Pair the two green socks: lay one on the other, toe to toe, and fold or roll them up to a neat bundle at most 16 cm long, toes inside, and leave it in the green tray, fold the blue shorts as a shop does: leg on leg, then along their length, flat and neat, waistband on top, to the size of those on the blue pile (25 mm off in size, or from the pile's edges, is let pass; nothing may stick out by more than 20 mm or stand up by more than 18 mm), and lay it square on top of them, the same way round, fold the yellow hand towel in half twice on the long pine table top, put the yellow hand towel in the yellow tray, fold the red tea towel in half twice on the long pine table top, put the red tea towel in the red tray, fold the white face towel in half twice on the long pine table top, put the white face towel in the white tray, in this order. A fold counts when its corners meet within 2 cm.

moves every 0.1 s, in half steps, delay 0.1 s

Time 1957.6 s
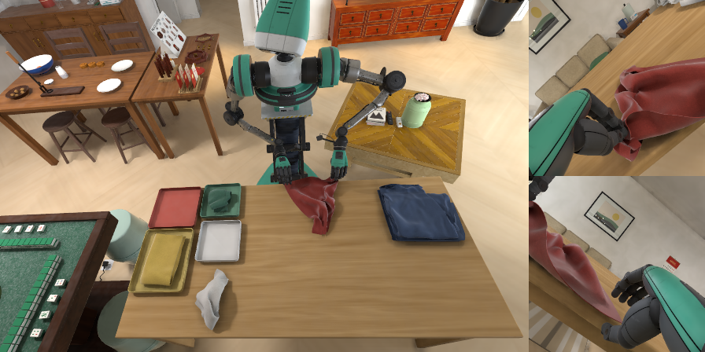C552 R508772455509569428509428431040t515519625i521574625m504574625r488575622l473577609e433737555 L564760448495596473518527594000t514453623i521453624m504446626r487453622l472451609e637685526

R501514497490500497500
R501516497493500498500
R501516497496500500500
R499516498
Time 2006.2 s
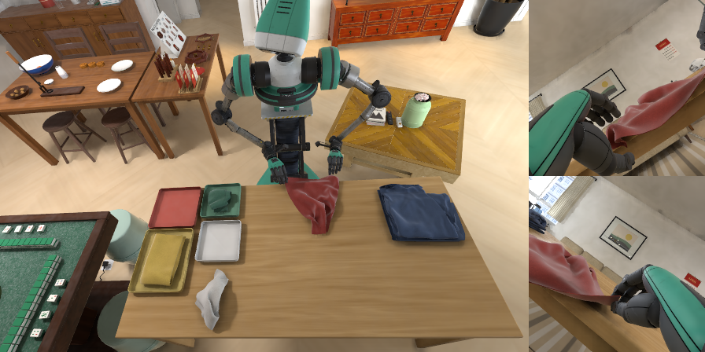C552 R502770455525567430522425437000t514553622i521565625m504565625r488563621l473565609e418730550 L565775468481552417511585551056t515489624i521418625m504417625r487417622l472415609e629706532

hold
L500500500500500500500
hold
hold
hold
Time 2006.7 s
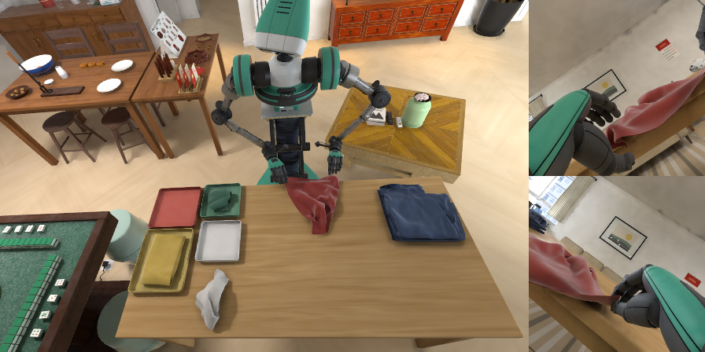C552 R502770455525567430522425437000t514553622i521565625m504565625r488563621l473565609e418730550 L565775468481552417511586550056t515489624i521418625m504417625r487417622l472415609e629706532

hold
hold
hold
hold
hold
hold
hold
hold
hold
hold
hold
hold
hold
L497500499
L497500499498500501500
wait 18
L497500499
hold
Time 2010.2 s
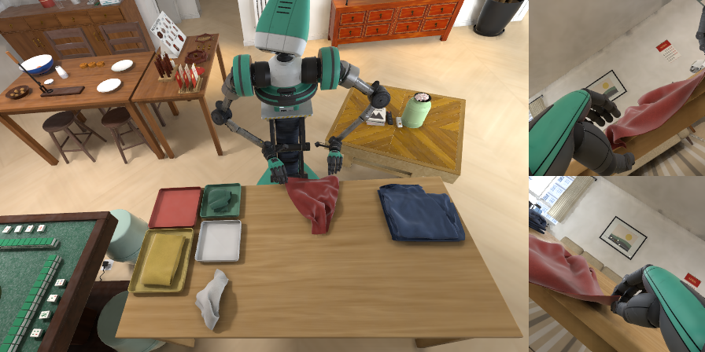C552 R502770455525567430522425437000t514553622i521565625m504565625r488563621l473565609e418730550 L564775468481551416511586550056t515489624i521418625m504417625r487417622l472415609e628707532

hold
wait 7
L500500500498500501500
hold
hold
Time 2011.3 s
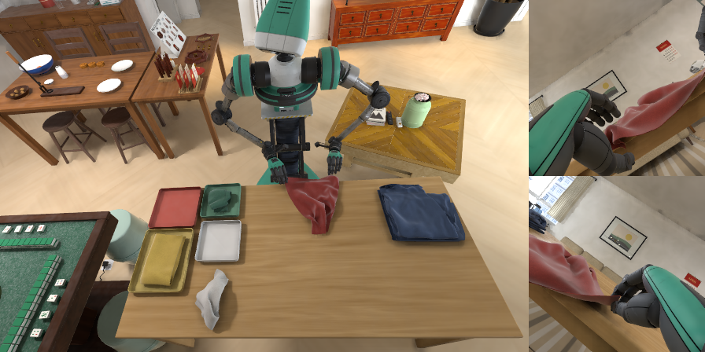C552 R502770455525567430522425437000t514553622i521565625m504565625r488563621l473565609e418730550 L564776468481551416511586549056t515489624i521418625m504417625r487417622l472415609e628707532

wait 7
L499500498
hold
hold
hold
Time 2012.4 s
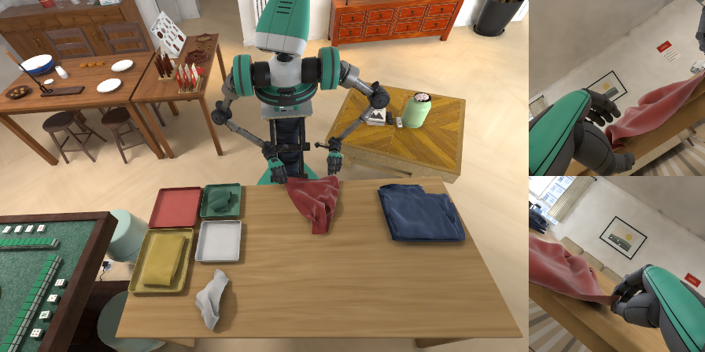C552 R502770455525567430522425437000t514553622i521565625m504565625r488563621l473565609e418730550 L564776468481550416511586549056t515489624i521418625m504417625r487417622l472415609e628708532

hold
hold
hold
hold
hold
hold
L498498501
hold
L500500500
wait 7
L500500500498500501500
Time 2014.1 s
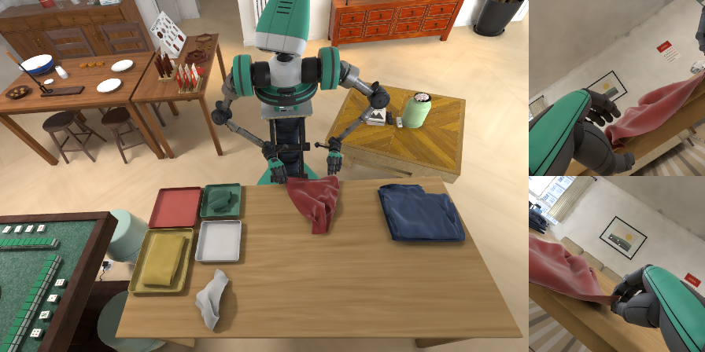C552 R502770455525567430522425437000t514553622i521565625m504565625r488563621l473565609e418730550 L564776468481550416511586549056t515489624i521418625m504417625r487417622l472415609e628708532

hold
hold
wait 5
L497500499
hold
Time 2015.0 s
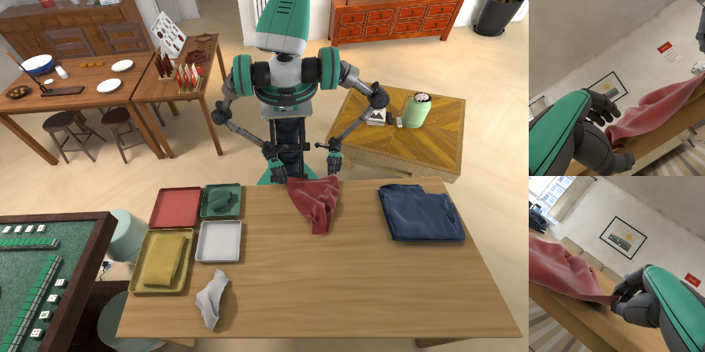C552 R502770455525567430522425437000t514553622i521565625m504565625r488563621l473565609e418730550 L564776468481550415511587548056t515489624i521418625m504417625r487417622l472415609e628708532

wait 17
L497500499
hold
L500500500497500499500
hold
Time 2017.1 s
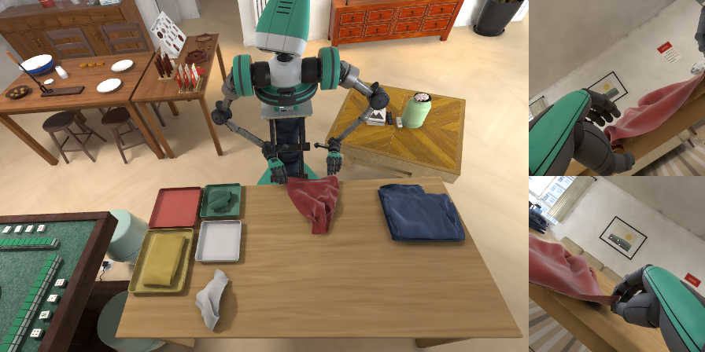C552 R502770455525567430522425437000t514553622i521565625m504565625r488563621l473565609e418730550 L563776467481550415511587548056t515489624i521418625m504417625r487417622l472415609e627708531

L500500500500500500500
hold
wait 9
L497500499
hold
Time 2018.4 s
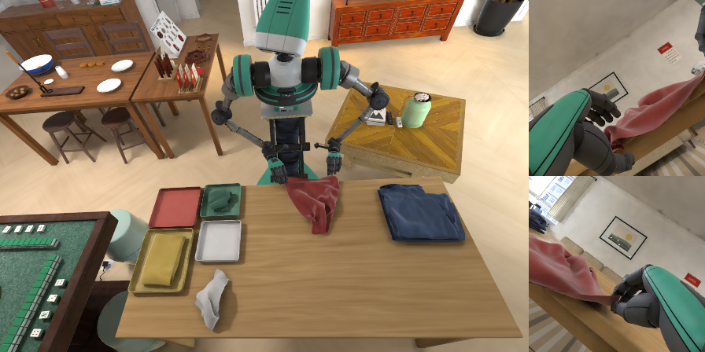C552 R502770455525567430522425437000t514553622i521565625m504565625r488563621l473565609e418730550 L563776467481549415511587548056t515489624i521418625m504417625r487417622l472415609e627709531

hold
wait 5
L500498500498500501500
hold
L500500500
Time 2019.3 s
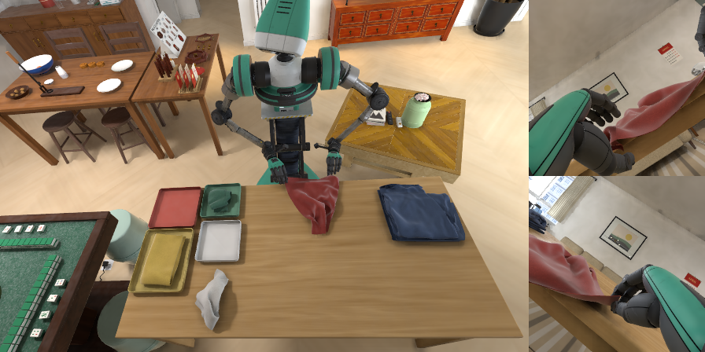C552 R502770455525567430522425437000t514553622i521565625m504565625r488563621l473565609e418730550 L563776467481548415510588547056t515489624i521418625m504417625r487417622l472415609e627709531

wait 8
L498500501
hold
L500500500
hold
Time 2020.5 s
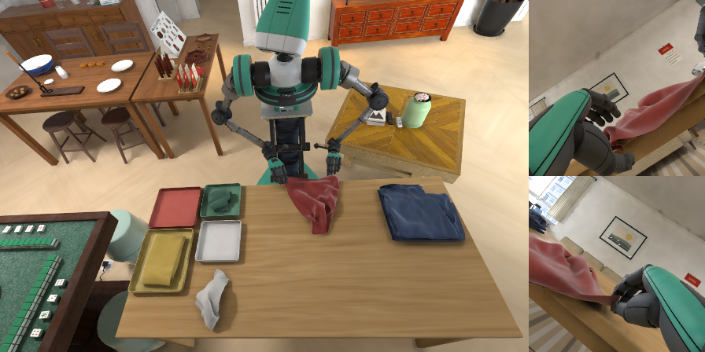C552 R502770455525567430522425437000t514553622i521565625m504565625r488563621l473565609e418730550 L563776467481548415510588547056t515489624i521418625m504417625r487417622l472415609e627709531

hold
hold
hold
L499500498
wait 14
L500500500498500501500
hold
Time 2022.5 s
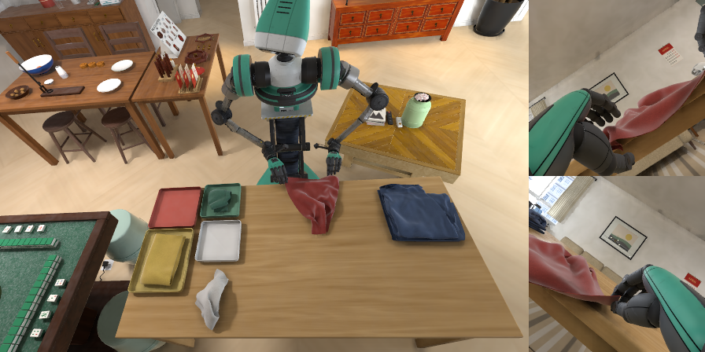C552 R502770455525567430522425437000t514553622i521565625m504565625r488563621l473565609e418730550 L563776467481548415510588547056t515489624i521418625m504417625r487417622l472415609e627709531

L498500501
hold
hold
hold
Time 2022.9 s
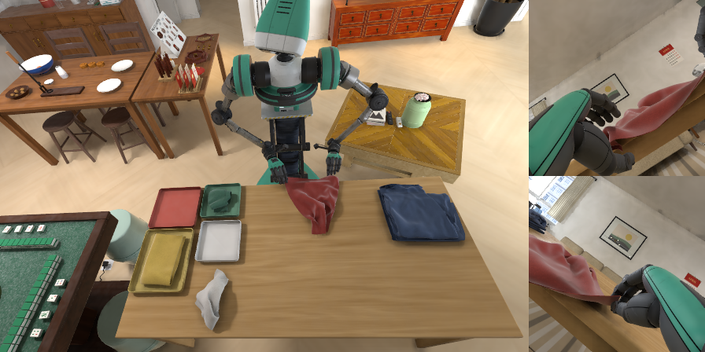C552 R502770455525567430522425437000t514553622i521565625m504565625r488563621l473565609e418730550 L563776467480547414510588546056t515489624i521418625m504417625r487417622l472415609e626710531

hold
hold
hold
hold
hold
L499498498
hold
hold
hold
hold
L500500500
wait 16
L497500499
hold
L500500500
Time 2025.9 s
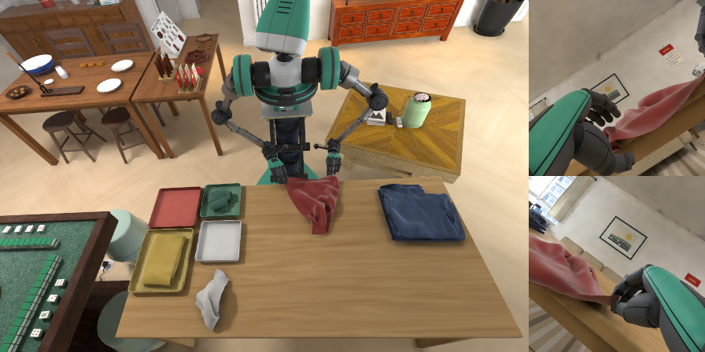C552 R502770455525567430522425437000t514553622i521565625m504565625r488563621l473565609e418730550 L562776467480547414510588546056t515489624i521418625m504417625r487417622l472415609e626710531

hold
hold
L500500500498500501500
hold
hold
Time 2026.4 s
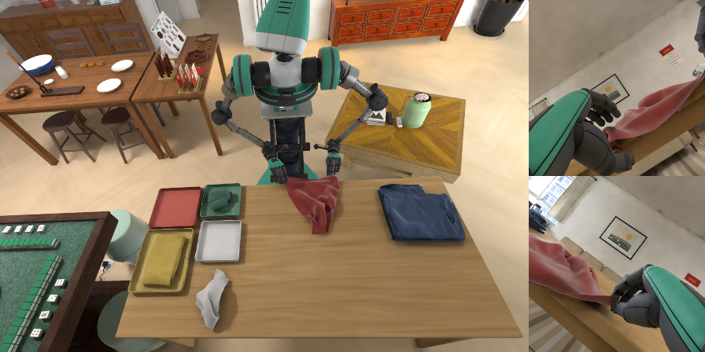C552 R502770455525567430522425437000t514553622i521565625m504565625r488563621l473565609e418730550 L562776467480547414510588546056t515489624i521418625m504417625r487417622l472415609e626710531

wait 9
L499500498
hold
hold
hold
hold
hold
L498498501
hold
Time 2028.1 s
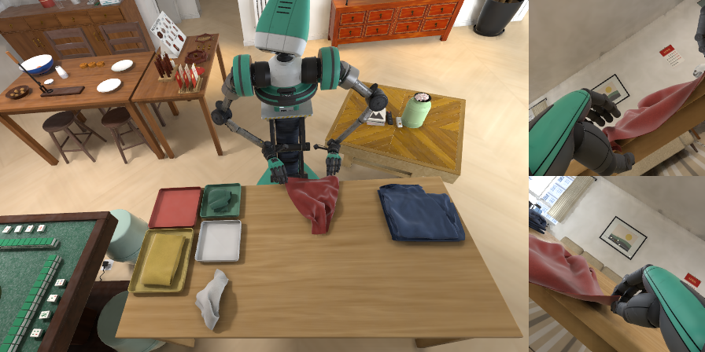C552 R502770455525567430522425437000t514553622i521565625m504565625r488563621l473565609e418730550 L562776466480547414510588546056t515489624i521418625m504417625r487417622l472415609e626710531

L500500500
hold
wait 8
L499500498
hold
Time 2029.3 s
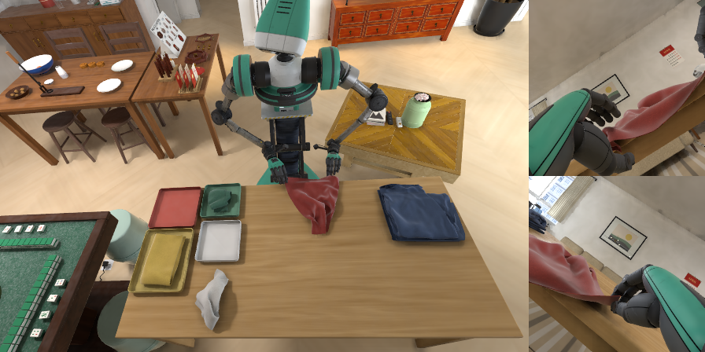C552 R502770455525567430522425437000t514553622i521565625m504565625r488563621l473565609e418730550 L562776466480547414510588546056t515489624i521418625m504417625r487417622l472415609e626710531

L500500500
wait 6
L499500498497500499500
hold
L498498501500500500500
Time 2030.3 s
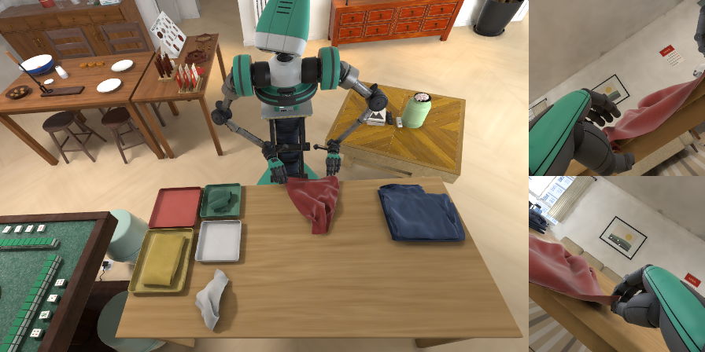C552 R502770455525567430522425437000t514553622i521565625m504565625r488563621l473565609e418730550 L562776466480546414510589545056t515489624i521418625m504417625r487417622l472415609e626711531

hold
hold
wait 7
L499500498
hold
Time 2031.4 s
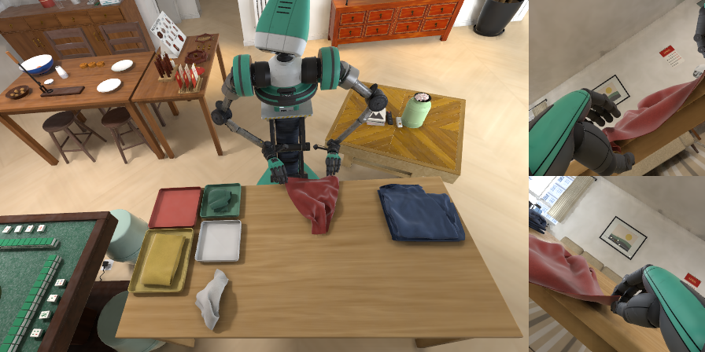C552 R502770455525567430522425437000t514553622i521565625m504565625r488563621l473565609e418730550 L562776466480546414510589545056t515489624i521418625m504417625r487417622l472415609e626711531

hold
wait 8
L500500500498500501500
hold
hold
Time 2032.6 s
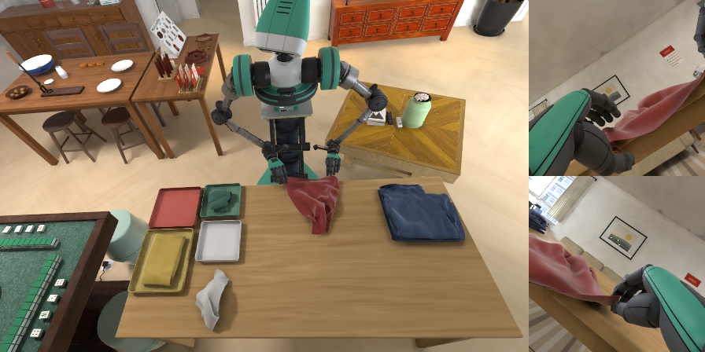C552 R502770455525567430522425437000t514553622i521565625m504565625r488563621l473565609e418730550 L562776466480546413510589545056t515489624i521418625m504417625r487417622l472415609e625711531

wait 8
L497500499
hold
hold
hold
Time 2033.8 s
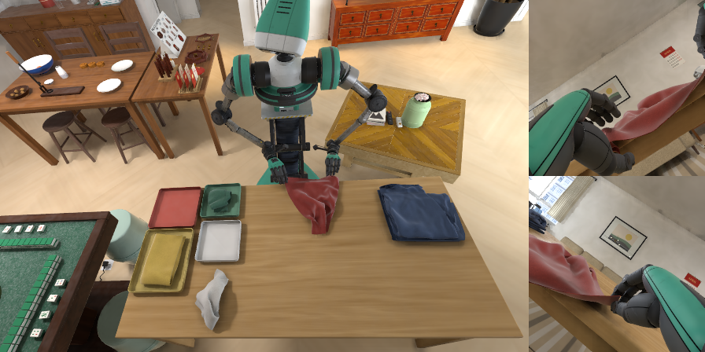C552 R502770455525567430522425437000t514553622i521565625m504565625r488563621l473565609e418730550 L561776466480545413510589544056t515489624i521418625m504417625r487417622l472415609e625711531

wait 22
L499500498
hold
hold
hold
hold
hold
hold
hold
hold
hold
L500498500498500501500
hold
hold
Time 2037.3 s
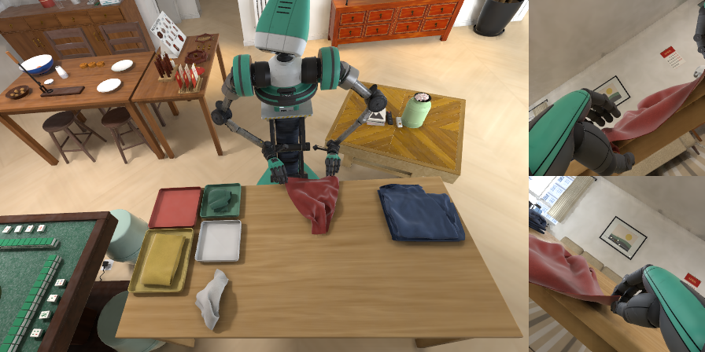C552 R502770455525567430522425437000t514553622i521565625m504565625r488563621l473565609e418730550 L561776466480545413510589544056t515489624i521418625m504417625r487417622l472415609e625711531

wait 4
L500502500
hold
hold
L499498498
hold
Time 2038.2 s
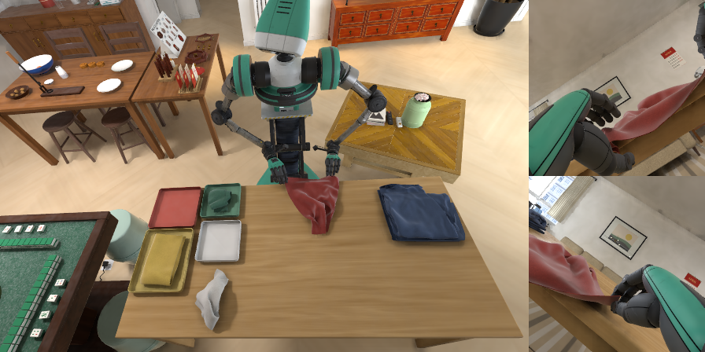C552 R502770455525567430522425437000t514553622i521565625m504565625r488563621l473565609e418730550 L561776466480545413510589544056t515489624i521418625m504417625r487417622l472415609e625712531

hold
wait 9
L498500501
hold
hold
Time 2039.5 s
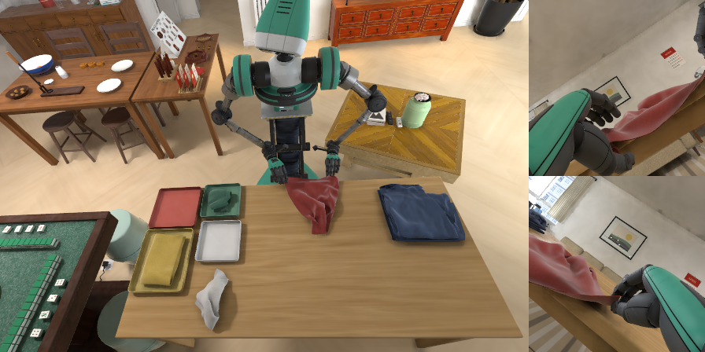C552 R502770455525567430522425437000t514553622i521565625m504565625r488563621l473565609e418730550 L561776465480545413510589544056t515489624i521418625m504417625r487417622l472415609e625712531

hold
hold
hold
hold
hold
hold
hold
hold
hold
hold
hold
hold
hold
hold
L499500498
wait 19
L499500498498500501500
hold
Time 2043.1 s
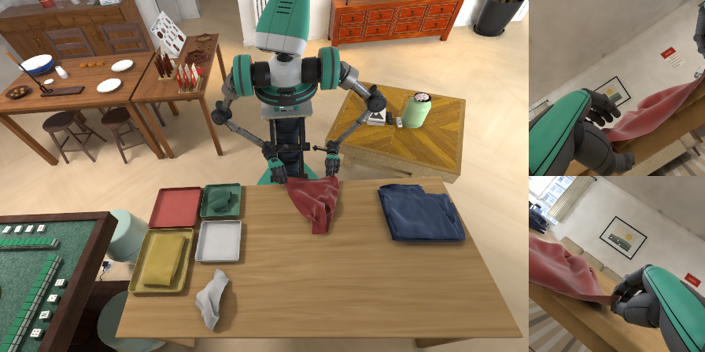C552 R502770455525567430522425437000t514553622i521565625m504565625r488563621l473565609e418730550 L561776465480545413510589544056t515489624i521418625m504417625r487417622l472415609e625712530

hold
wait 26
L499498498
hold
hold
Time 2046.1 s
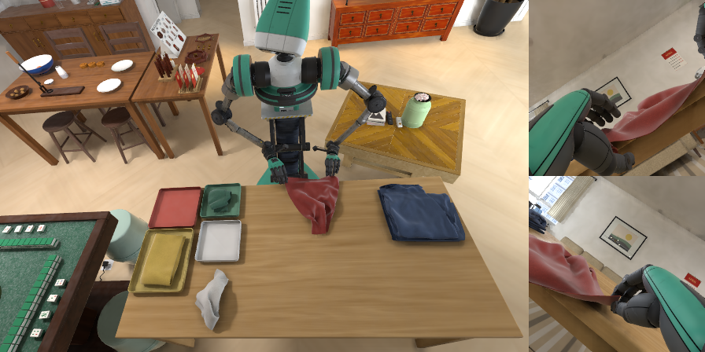C552 R502770455525567430522425437000t514553622i521565625m504565625r488563621l473565609e418730550 L561776465480544412509590543056t515489624i521418625m504417625r487417622l472415609e624712530

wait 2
L498500501
hold
L500502500
hold
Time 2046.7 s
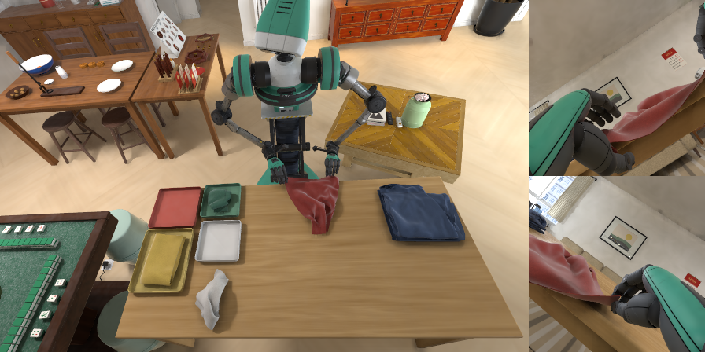C552 R502770455525567430522425437000t514553622i521565625m504565625r488563621l473565609e418730550 L561776465480544412509590543056t515489624i521418625m504417625r487417622l472415609e624712530

hold
L500498500
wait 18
L499500498
hold
hold
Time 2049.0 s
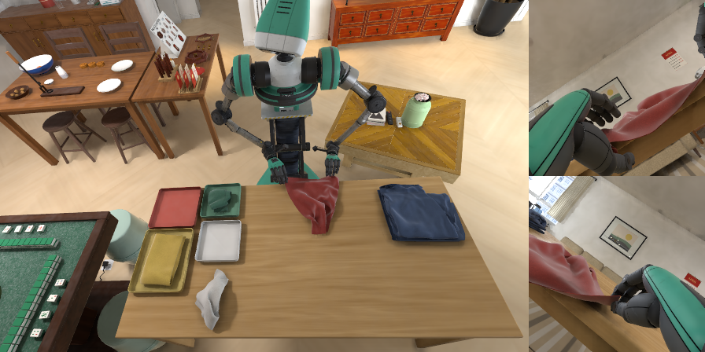C552 R502770455525567430522425437000t514553622i521565625m504565625r488563621l473565609e418730550 L561776464480544412509590543056t515489624i521418625m504417625r487417622l472415609e624712530

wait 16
L499498498
hold
hold
hold
hold
hold
hold
hold
hold
hold
hold
L498500501498500501500
